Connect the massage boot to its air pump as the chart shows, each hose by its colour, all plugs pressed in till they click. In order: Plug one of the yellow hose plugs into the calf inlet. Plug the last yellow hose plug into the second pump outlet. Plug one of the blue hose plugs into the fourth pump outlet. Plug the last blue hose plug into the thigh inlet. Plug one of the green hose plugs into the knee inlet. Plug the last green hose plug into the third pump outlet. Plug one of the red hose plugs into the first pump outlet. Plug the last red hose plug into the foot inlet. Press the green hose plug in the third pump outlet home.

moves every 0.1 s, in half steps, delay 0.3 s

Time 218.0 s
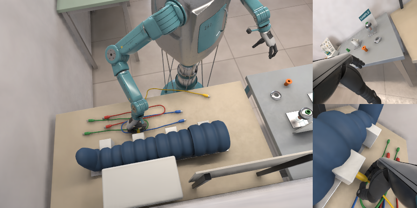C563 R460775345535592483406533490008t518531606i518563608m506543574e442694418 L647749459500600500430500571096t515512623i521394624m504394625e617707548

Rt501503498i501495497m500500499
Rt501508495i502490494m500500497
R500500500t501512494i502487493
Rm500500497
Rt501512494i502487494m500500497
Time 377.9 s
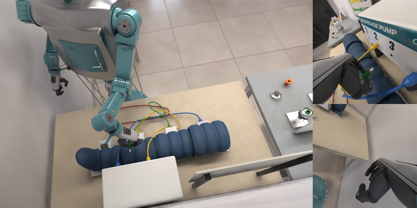C563 R340764414507599516461517409016t517525606i517569608m507544574e332705500 L456732313484595475403480486005t518468607i518441608m506455563e446713386

L504500488
hold
L501500498
hold
hold
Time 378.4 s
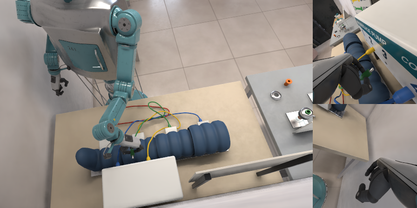C563 R340764414507599516461517409016t517525606i517569608m507544574e332705500 L459733305486596475404480479005t517468607i518441608m506455563e450710379

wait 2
L498500499502500501500
L500498497t502489494i503513492
L500498493504502501500t502488494i503514492
L501498488507504500500t501486493i502515491
L502500487509506501500t502487494
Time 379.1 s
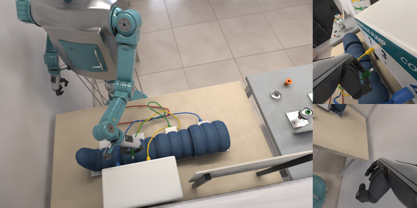C563 R340764414507599516461517409016t517525606i517569608m507544574e332705500 L459733305485596475404480479005t517468607i518441608m506455563e450709379

L503500485509506501500
L503498485509506501500
L502500487509506501500
L502500487509506501500
L501500488506504502500
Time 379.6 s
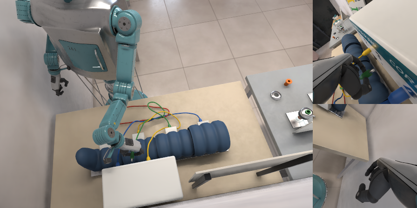C563 R340764414507599516461517409016t517525606i517569608m507544574e332705500 L459733303484597481404480481004t516467606i521441608m506455563e450706375

L501500491504504501500
hold
L500500497t504487493
hold
hold
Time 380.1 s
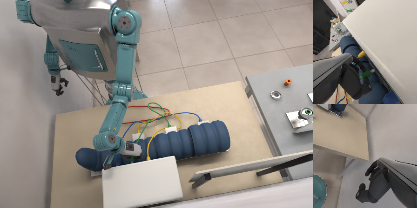C563 R340764414507599516461517409016t517525606i517569608m507544574e332705500 L460734300482598489403480484004t516467606i521441608m506455563e451703371

hold
hold
L500498500502498501500
L500498497502496501500
L501498496502494501500
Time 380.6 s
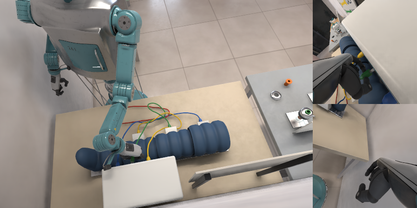C563 R340764414507599516461517409016t517525606i517569608m507544574e332705500 L460734300482598489403481485004t517467606i521441608m506455563e451703371

L502500497502492501500
L502500497502492501500
L501500496502492501500
L501498496502492501500t504486493
L501500498502492501500
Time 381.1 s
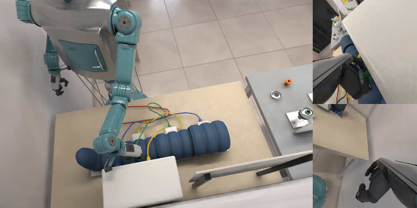C563 R340764414507599516461517409016t517525606i517569608m507544574e332705500 L460733299482598489404480480004t517467606i521441608m506455563e451701369

L501500498502494501500
L500500497502496501500
hold
L501500498500498500500
hold
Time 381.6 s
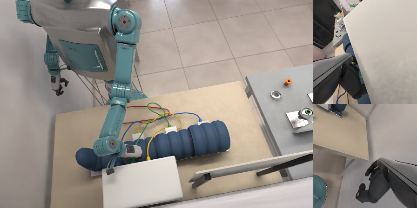C563 R340764414507599516461517409016t517525606i517569608m507544574e332705500 L460733298481598490406479473004t518467606i521441608m506455563e450699368

hold
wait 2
Lt505486493
hold
L500502497
hold
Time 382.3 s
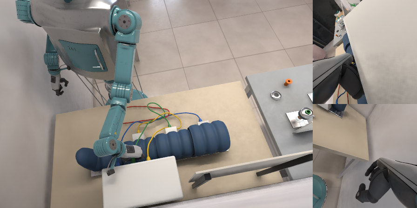C563 R340764414507599516461517409016t517525606i517569608m507544574e332705500 L460734298481598489406479472004t518467606i521441608m506455563e450698367

L501500496
L501498496
L501498496
L501498496
hold
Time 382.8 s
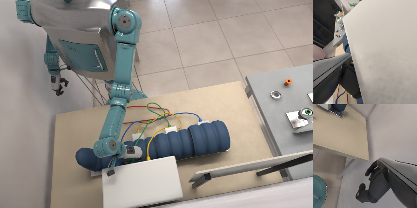C563 R340764414507599516461517409016t517525606i517569608m507544574e332705500 L460734298481598490406479472004t520467606i521441608m506455563e450698367

L501498496
L502498494
L500500500
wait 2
L501498498
hold
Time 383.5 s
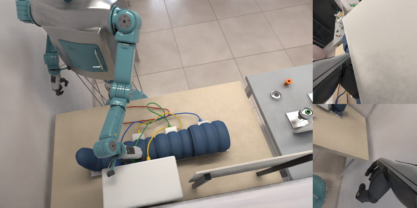C563 R340764414507599516461517409016t517525606i517569608m507544574e332705500 L460734297481598489406479472004t520467606i521441608m506455563e450698366

hold
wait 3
L500498500500502500500
L500498503498504499500
L499500509496506499500
L498500513494508498500
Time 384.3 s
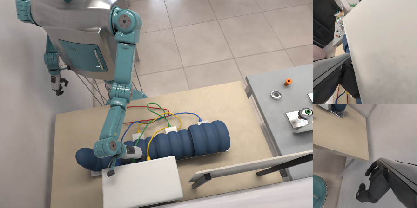C563 R340764414507599516461517409016t517525606i517569608m507544574e332705500 L460734297481598490406479472004t520467606i521441608m506455563e450698366

L497500510494508498500
L498500506496506499500
hold
hold
hold
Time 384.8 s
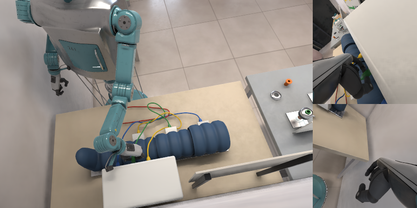C563 R340764414507599516461517409016t517525606i517569608m507544574e332705500 L460734299482597486405479479004t520467606i521441608m506455563e451702370

hold
L498500499
L498502496
L497504493
L499502492
L500500493
L501498496
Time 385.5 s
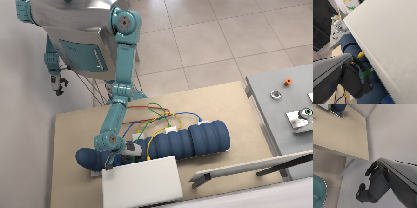C563 R340764414507599516461517409016t517525606i517569608m507544574e332705500 L460734299481597486404479480004t520467606i521441608m506455563e450703371

L501498496
L501500496
L501500496
hold
L502498497
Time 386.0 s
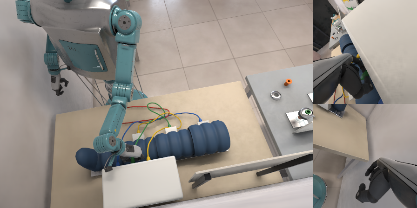C563 R340764414507599516461517409016t517525606i517569608m507544574e332705500 L460734298481597486404479480004t520467606i521441608m506455563e450702370

L502498497
L501498496
L501500496
L501500496
L502500494
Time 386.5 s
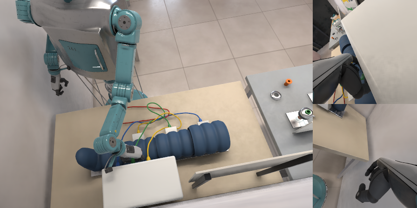C563 R340764414507599516461517409016t517525606i517569608m507544574e332705500 L460734297481597486404479480004t520467606i521441608m506455563e451701369

hold
hold
L500500500
hold
L498500499
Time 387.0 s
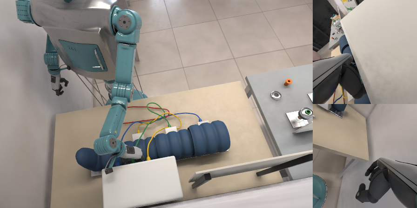C563 R340764414507599516461517409016t517525606i517569608m507544574e332705500 L460734296481597486404479480004t520467606i521441608m506455563e451700369

hold
hold
hold
L500498497
L499496494t504487494i500514493
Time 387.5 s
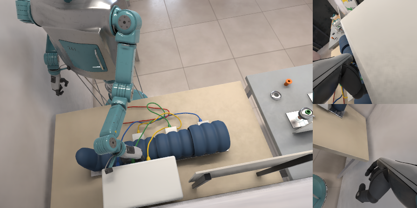C563 R340764414507599516461517409016t517525606i517569608m507544574e332705500 L460734297481597486404479480004t520467606i521441608m506455563e451701369

L499496492
L501496491498500499500i501513494
L503496492i502511494
L504494491497500500500
L503494490497500500500t502489495i500513492
L503494492i503512494
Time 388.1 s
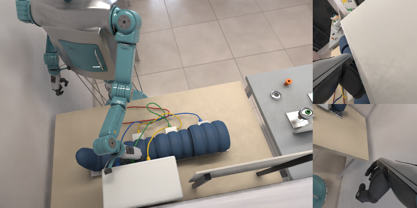C563 R340764414507599516461517409016t517525606i517569608m507544574e332705500 L460734296482597485404479480004t521467607i520441609m506455563e450700368

L504494491496500499500
L503494490
Li500513491
L500496493
hold
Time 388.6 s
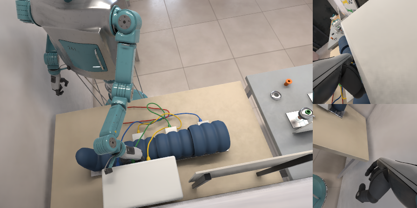C563 R341764414507599516461517409016t517525606i517569608m507544574e332705500 L461733295481597483404478481003t521466607i521441609m506455563e451700368

Lt502489494i502511494
hold
hold
L501498496496500499500
L501498496494500498500t502490495i502510494
L501498496492498497500
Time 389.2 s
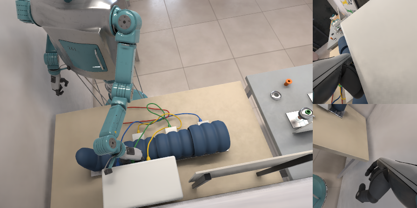C563 R340764414507599516461517409016t517525606i517569608m507544574e332705500 L460733294481597483404478481003t521466606i518442608m506455563e451700368

L501498496491498499500
L501498496491500499500t502490495
L501498496491500499500
hold
hold
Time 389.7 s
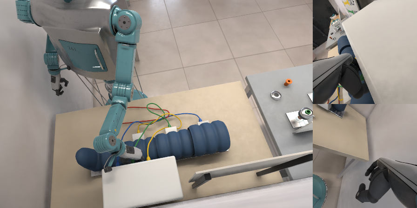C563 R340764414507599516461517409016t517525606i517569608m507544574e332705500 L461733294483596477404478482003t520466606i518442608m506455563e451702370

hold
Lt502485492i503515491
L500498493t502481489i504518488
L501498488
L502496487t502480488i504520487
L502496487t503480488
L502496484
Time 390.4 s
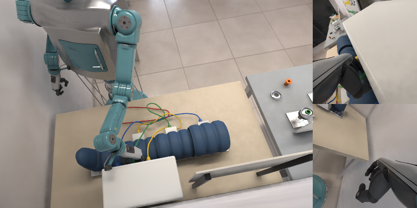C563 R340764414507599516461517409016t517525606i517569608m507544574e332705500 L461733294483595475404478482002t519466606i519442608m506455563e451703371

L502496484
L503496482
L503496482
L504496481t503480488
L504496481
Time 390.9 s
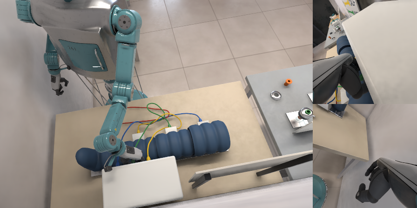C563 R340764415507599516461517409016t517525606i517569608m507544574e332705500 L461733293483595475404478482002t518466606i518442608m506455563e451702370

L503496482
L502496484
L502496484
L500496483
hold
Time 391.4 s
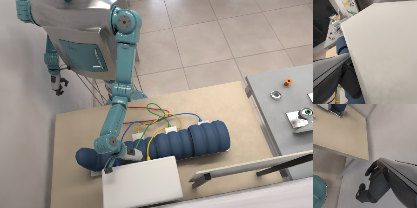C563 R340764415507599516461517409016t517525606i517569608m507544574e332705500 L461733291483595475404478482002t515465606i518442608m506455563e451701369

hold
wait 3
L500496493
L500496497
L498498503
L497496508
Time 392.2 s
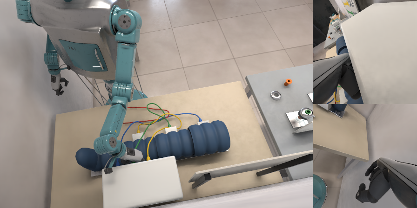C563 R340764415507599516461517409016t517525606i517569608m507544574e332705500 L461733291483595475404478482002t514465606i518442608m506455563e451700369

L496496509
L496498509
L496498509
hold
hold
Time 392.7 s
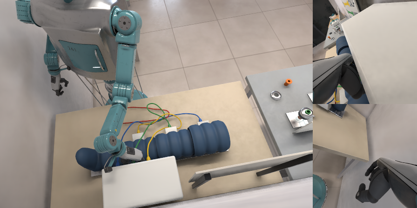C563 R341764414507598516461517409016t517525606i517569608m507544574e332705500 L461733292483595474404478482002t517466606i519442608m506455563e451702370

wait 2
L498498503t501489494i502511494
L499498502t499500500i500501500
L499498502t500501500i500499500
Lt501502500
L500500500t501502500i500499499
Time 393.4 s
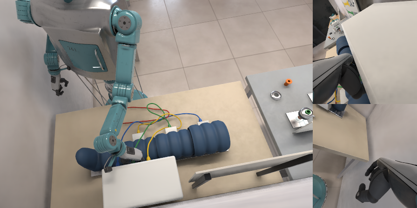C563 R341764414507599516461517409016t517525606i517569608m507544574e332705500 L461733292483595474404478482002t517466607i519442608m506455563e451702370

Lt500503501i500499499
Lt500508501i499491499m500501504
Lt500507499i499490498m500502507
Lt500504499i499493499m500502508
L499500502i500499500m500500506
L498494506i500501501m500499504
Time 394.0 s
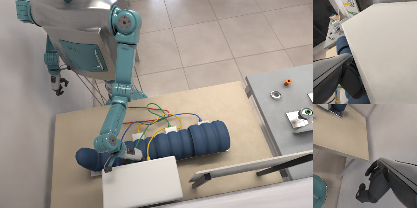C563 R340764414507599516461517409016t517525606i517569608m507544574e332705500 L461732292483595474404478482010t517471608i518437608m506455564e451702370

L496484512500502500500m500499503
L491474523498504499500e506514512
L486468534497508498500
L478472545494514498500
L467482553490520497500
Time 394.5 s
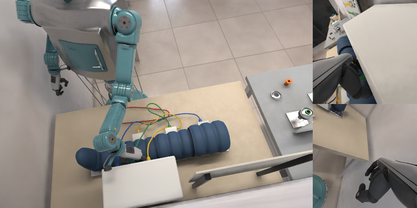C563 R340764414507599516461517409016t517525606i517569608m507544574e332705500 L461731293483595474404478483016t517475607i517431608m506456573e450702371

L462492557488524496500
L461496558489526495500e508542562
L460496560487526494500
L460498560486526495500e518536562
L458502559488528496500
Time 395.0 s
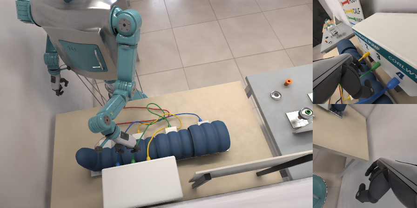C563 R340764414507599516461517409016t517525606i517569608m507544574e332705500 L454725305481593469402480499016t517475607i517431608m506456574e451712382

L459508554491528496500
L461516548495530497500e527518548
L464522543500530497500
L466528542502530497500
L462530539502530497500
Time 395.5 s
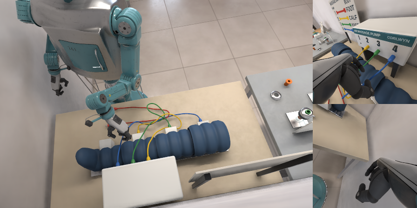C563 R340764414507599516461517409016t517525606i517569608m507544574e332705500 L443725321477590464404486525016t517475607i517431608m506456574e455721399

L463530538502530497500
L463530538502532497500e527506534
L465530539502532497500
L466530542502530497500
L463530542502530497500
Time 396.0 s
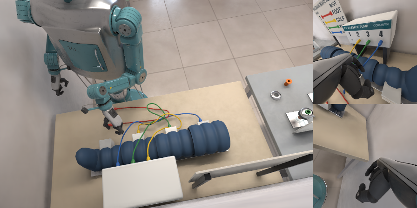C563 R340764414507599516461517409016t517525606i517569608m507544574e332705500 L433732333471591471415489551016t517475607i517431608m506456574e461724410

L464530541502530497500
L466532542502530497500
L469534544502530497500e532500520
L477538550502530494500e548496515
L485544556503530492500
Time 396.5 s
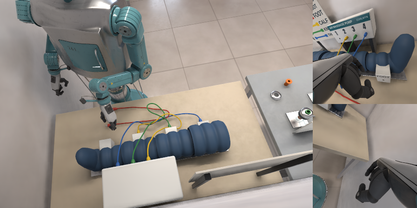C563 R340764414507599516461517409016t517525606i517569608m507544574e332705500 L423740344468593482432491573016t517475607i517431608m506456574e468725419

L492552560504530491500
L497556564504530491500
L501556564503530492500
L504556564503528492500e552484527
L505558565500524493500
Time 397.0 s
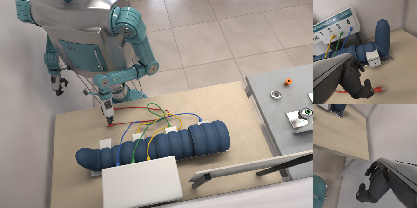C563 R340764414507599516461517409016t517525606i517569608m507544574e332705500 L418751358471595493454493588016t517475607i517431608m506456574e478724425

L505558562496522495500
L506554558493518495500
L507544552492512497500
L505532538494508498500
L503520524497506500500
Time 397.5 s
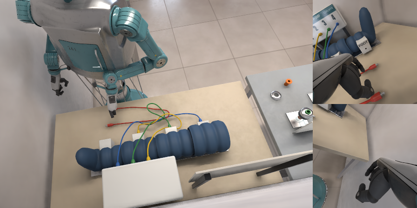C563 R340764414507599516461517409016t517525606i517569608m507544574e332705500 L419767376477597499476495597016t517475607i517431608m506456574e490720434

L500508510
L500502503
hold
L500500500
hold
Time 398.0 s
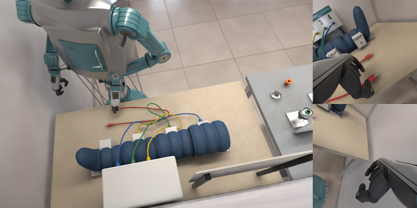C563 R340764414507599516461517409016t517525606i517569608m507544574e332705500 L420774385478597497484500599016t517475607i517431608m506456574e495717439

L498502499
L498504499499500502500
L498508499498500506500
L497512500499500509500e509498494
L497516500499498509500
L497518498499498509500
L497520498498500506500
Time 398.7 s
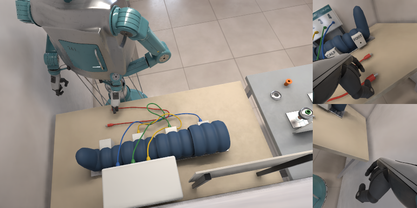C563 R340764414507599516461517409016t517525606i517569608m507544574e332705500 L420775384475597496484500599016t517475607i517431608m506456574e495717439

L497520498
L498518499499500502500
L500516500
L500510500
L501506498
